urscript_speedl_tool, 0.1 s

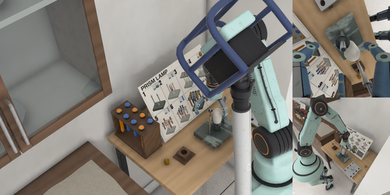R 187 1327 1269, 0 100 0, -29 0 -96, 124, tips 0 -70 147, 61 35 147, -61 35 146. Base. Camera 2231, -6 70 72, 100 9 0

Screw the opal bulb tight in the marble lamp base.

speedl(in_tool([-0.033, -0.036, 0.001, 0.03, 0.00, 0.39]), a=5)
rq_move(31)
set_thumb([0.000, 0.000, 0.000])
set_index([0.000, 0.000, 0.000])
set_middle([0.000, 0.000, 0.000])
set_base([0.000, 0.000, 0.00])
